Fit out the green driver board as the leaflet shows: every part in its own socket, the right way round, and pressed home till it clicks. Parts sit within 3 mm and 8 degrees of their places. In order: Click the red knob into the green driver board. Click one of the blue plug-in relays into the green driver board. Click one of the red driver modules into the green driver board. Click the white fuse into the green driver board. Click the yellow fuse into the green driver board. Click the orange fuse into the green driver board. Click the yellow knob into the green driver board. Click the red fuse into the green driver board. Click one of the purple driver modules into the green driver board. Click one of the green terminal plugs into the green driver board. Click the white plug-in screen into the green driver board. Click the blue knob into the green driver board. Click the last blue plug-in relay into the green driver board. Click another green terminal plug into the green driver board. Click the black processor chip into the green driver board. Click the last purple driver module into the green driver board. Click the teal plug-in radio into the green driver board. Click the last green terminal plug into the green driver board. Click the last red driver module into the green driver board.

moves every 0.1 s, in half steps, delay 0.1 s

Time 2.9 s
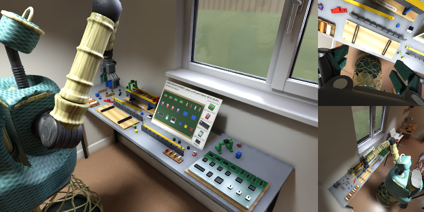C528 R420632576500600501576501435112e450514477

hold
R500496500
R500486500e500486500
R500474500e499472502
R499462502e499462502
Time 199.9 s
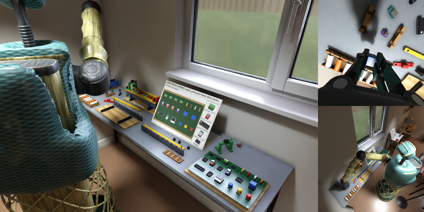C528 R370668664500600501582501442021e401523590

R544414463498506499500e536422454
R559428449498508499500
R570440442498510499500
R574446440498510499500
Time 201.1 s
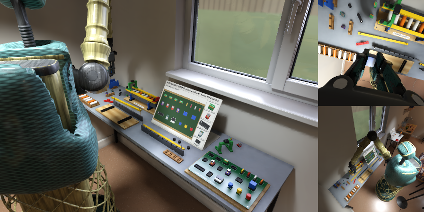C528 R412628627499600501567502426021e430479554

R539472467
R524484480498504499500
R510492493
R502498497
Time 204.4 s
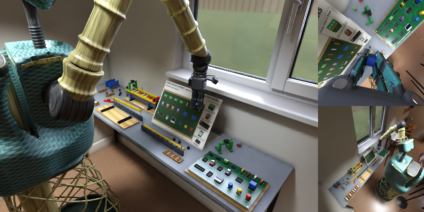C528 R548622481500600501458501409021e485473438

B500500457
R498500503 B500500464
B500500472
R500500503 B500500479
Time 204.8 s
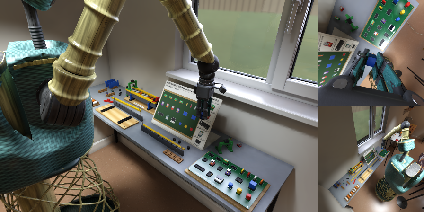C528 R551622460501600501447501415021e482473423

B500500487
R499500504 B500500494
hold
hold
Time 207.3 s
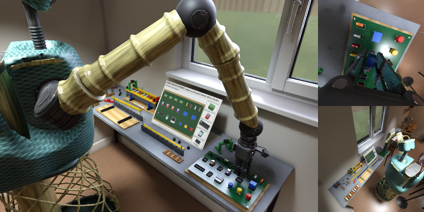C528 R590675423502600499428501431021e526515412

R498506503
hold
hold
R500498500
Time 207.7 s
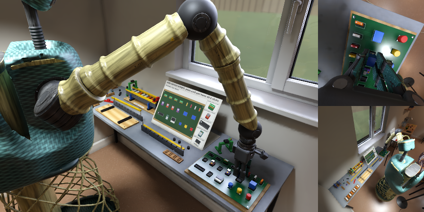C528 R590677423502600499428501431021e526517412

hold
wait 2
R500512500502500501500e507510488
R500522500e513520482
R501520498502500501500e511516488
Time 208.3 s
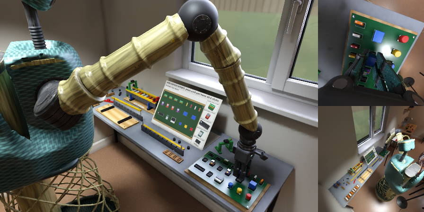C528 R590678424501600500428501431021e527518411

R503508500
R500502503
R498504503
R496506502
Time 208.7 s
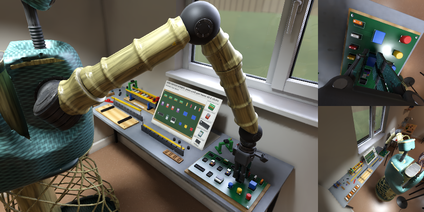C528 R590680423501600500428501431021e528520410

hold
R498506499
R500508497
R500516500
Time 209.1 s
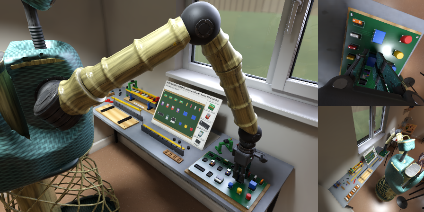C528 R590681423501600500428501431021e529520410

R502522501
R500524500
R500520500
R499506502
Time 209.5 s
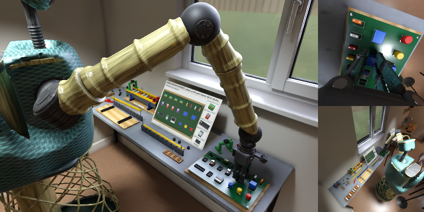C528 R590681423501600500428501431021e529521410

R499494502
R499490502
hold
hold
R500490500501500498512
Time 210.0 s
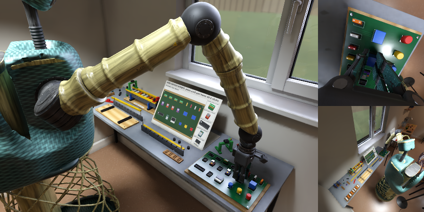C528 R590681423501600500428501431021e529520411

hold
hold
hold
hold
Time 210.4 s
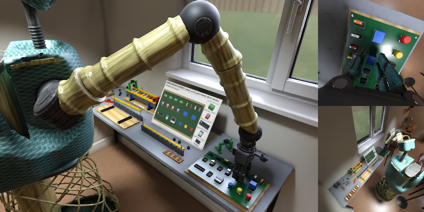C528 R590679423502600501428502431033e528519410

hold
hold
hold
R497476500
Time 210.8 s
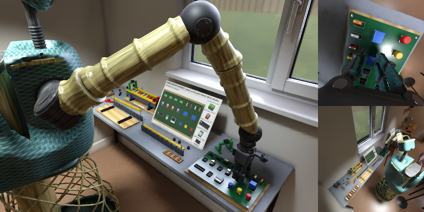C528 R590680423501600501428502431033e528519410

R498450503499500502493
R491422513500504500500
R482410529500508500500
R468414548499512502500
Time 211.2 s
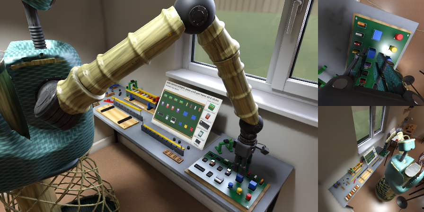C528 R589668425502600501426502432026e524512410

R457428565499516502500e449440547
R450442575499520502500
R447450580500522500500
R446454582500522500500
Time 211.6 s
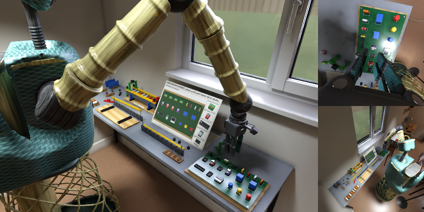C528 R580653439501600500418501443026e512499420

R446454582500522503500
R446454582500522503500
R446456582502522501500e442464559
R446454584502522501500e439466557
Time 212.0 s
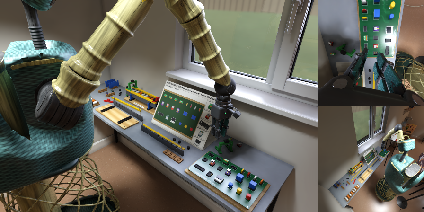C528 R568643457501600500410501457026e500489435

R444452583500522503500e436470557
R444454583499522502500e433472558
R448456578500522500500e433476555
R453460572502520501500
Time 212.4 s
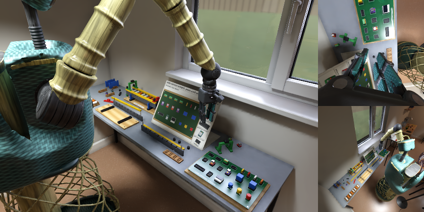C528 R556633475501600500404501473026e485482449

R460464562502516501500
R471476543500512503500
R484486525
R493494510502502501500
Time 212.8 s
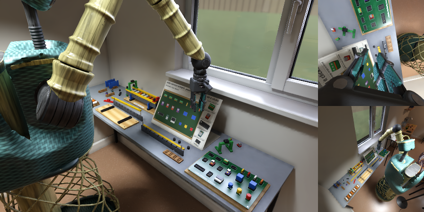C528 R547626487500600500401500484026e472479459

R499498502
hold
hold
hold
hold
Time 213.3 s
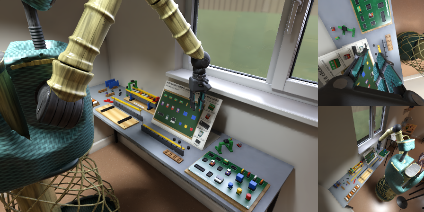C528 R547625488500600501401500484026e472479458

R501500498
R501500498
R501500498
hold
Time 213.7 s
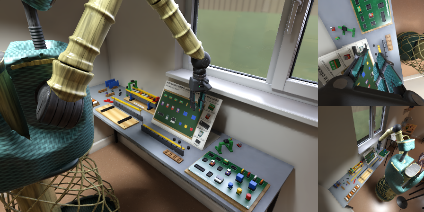C528 R548625487500600501401500484026e472479458

hold
hold
R499500502 B500500502
B500500509
B500500519
